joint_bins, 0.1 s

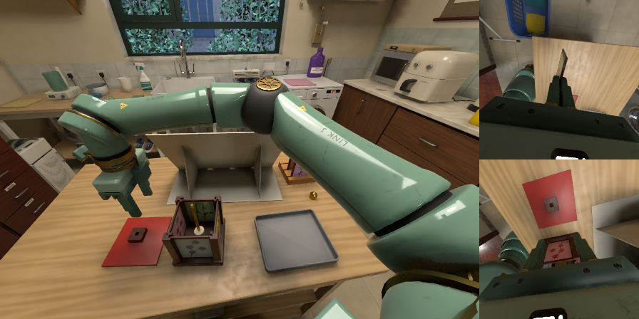R joints 113 3 -99 74 -108 103 -23, 524 28 166, -1 0 -100, 87 -49 -1, 54. L joints 109 44 -74 63 143 -145 -44, 596 383 268, 1 0 -100, 87 -50 0, 3. Torso joints 254. Base. Head -31 38. Camera 176 -44 501, 67 -40 -62, -51 -86 0

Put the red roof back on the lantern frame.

122 118 126 114 127 124 126 125 128 128 128 128 128 128 128 0 128 128 128 128 128 128
